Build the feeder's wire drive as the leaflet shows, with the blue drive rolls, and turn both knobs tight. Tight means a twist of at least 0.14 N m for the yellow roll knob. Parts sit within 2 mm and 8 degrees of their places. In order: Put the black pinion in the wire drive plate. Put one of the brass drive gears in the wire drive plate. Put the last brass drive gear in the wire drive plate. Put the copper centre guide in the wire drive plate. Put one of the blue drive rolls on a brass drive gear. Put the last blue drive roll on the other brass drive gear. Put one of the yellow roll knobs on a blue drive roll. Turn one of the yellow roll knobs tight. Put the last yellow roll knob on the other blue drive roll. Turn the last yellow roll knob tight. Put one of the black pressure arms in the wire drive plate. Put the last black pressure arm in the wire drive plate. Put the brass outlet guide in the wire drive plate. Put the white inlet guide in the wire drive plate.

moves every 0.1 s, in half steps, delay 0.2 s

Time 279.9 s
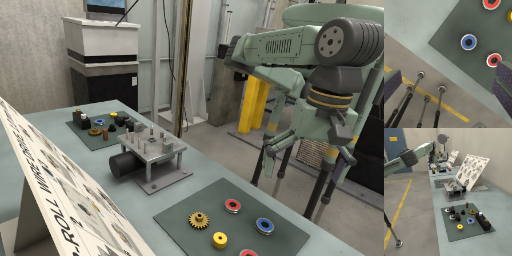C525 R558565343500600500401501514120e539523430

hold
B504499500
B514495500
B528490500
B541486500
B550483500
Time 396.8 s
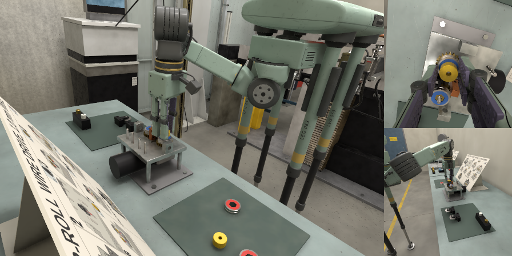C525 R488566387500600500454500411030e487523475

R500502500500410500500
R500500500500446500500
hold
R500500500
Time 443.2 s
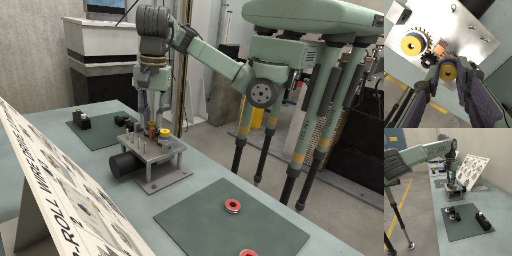C525 R478566398500600500403500525024e492519486

R502500501502604501500e501498498
R503500500502604501500e498502499
R503500500500604500500e500500500
R503500500500606500500e496508499
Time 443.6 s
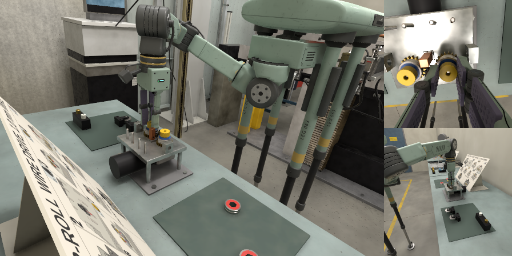C525 R477566398500600500450500587024e492518486

R502500501500604500500e500500500
R503500500500606500500e498502499
R503500500500604500500e501496498
R503500500500604500500e498502499
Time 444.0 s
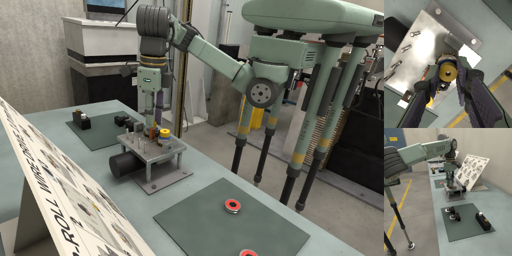C525 R477566398500600500527500596024e492518486

R503500500500608500500e501496498
R503500500500602500500
R502500501500570500500
R503500500500538500500
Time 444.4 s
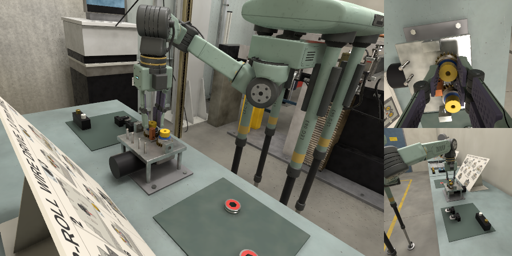C525 R477566398500600500588500548025e492517486

R502500501501518498500
hold
R503500500500502500500
hold
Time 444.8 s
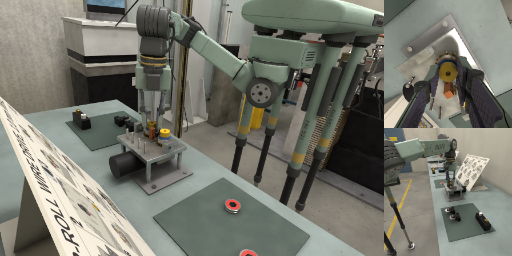C525 R477566398500600500599500515024e495513486

hold
R503500500500500500510
R503500500500500500506
hold
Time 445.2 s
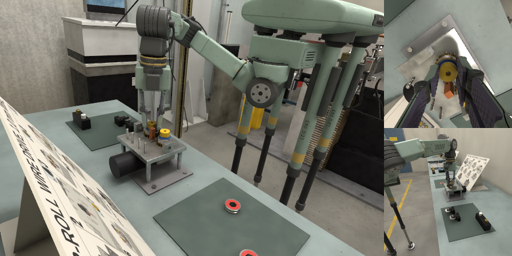C525 R477566398499600500599501514024e495513486

hold
R497496500
R499476502500498500500
R496458505500494503518
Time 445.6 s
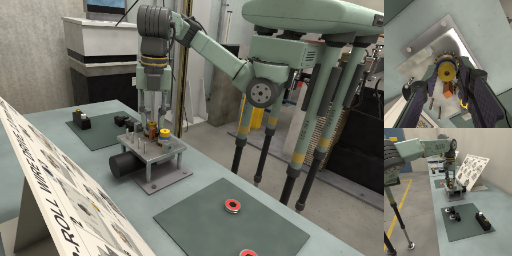C525 R478566398499600500599500514030e495513486

R490462513503484510500
R483480522503476515500
R482492526503470518500
R480498528502470520500
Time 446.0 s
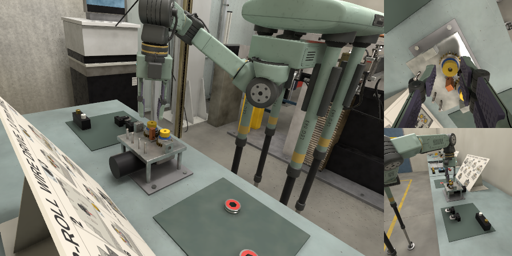C525 R476559400494600501597505522038e496510486

R479498527502468520500e502524532
R479498527502468520500e491548531
R480500525503470518500e495542532
R480500525503470518500
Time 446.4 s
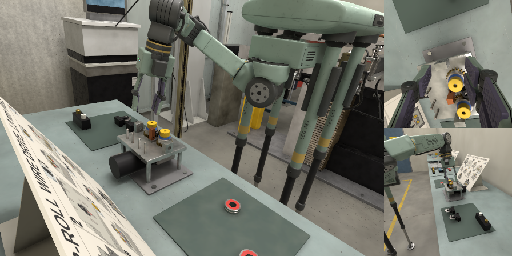C525 R472558406480598499588518544048e498512493

R482498526502470520500
R480498528502468520500
R479498527503468518500
R479500527505470517500
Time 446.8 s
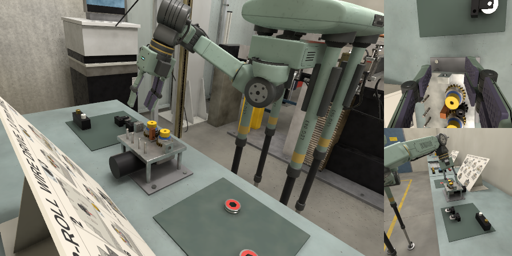C525 R467558411466594495571529564048e499519501

R479502527506470515500
R479506529509466515500
R479508529511466512500
R479510529512468507500
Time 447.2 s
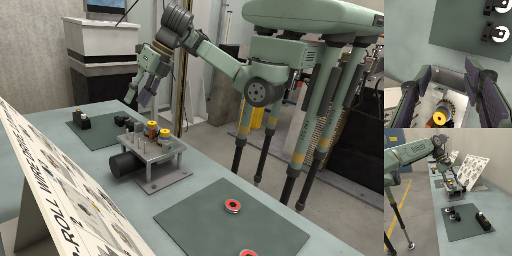C525 R463558418456589489550534580048e504524510

R478512531513468506500e523508526
R477512533516468505500
R479512532518468507500
R479514529516468505500
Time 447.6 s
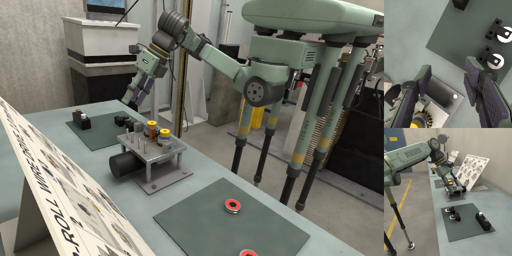C525 R458561424454588487526527593048e508529516

R478514531516468505500
R479512532516468505500
R479512532517468504500
R478514531517468504500
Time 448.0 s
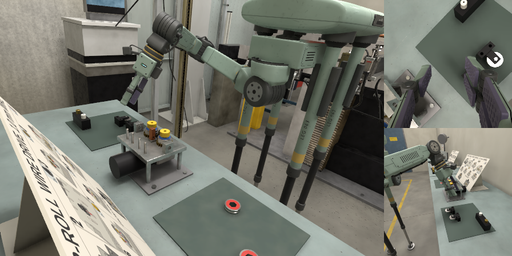C525 R453564431454588487501516599048e511532521

R478516531516468505500
R478514531515468504500
R478516531513466503500
R479518529510466503500
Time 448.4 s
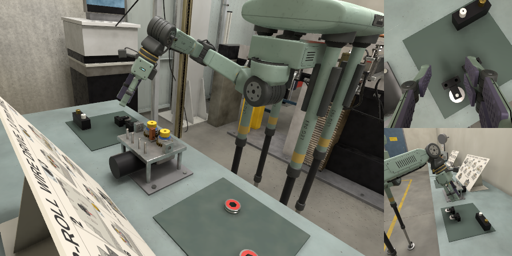C525 R448567438454588486476503597048e514536524

R479522529503466502500
R482526529498466499500
R483532528497466498500
R484536523497470498500
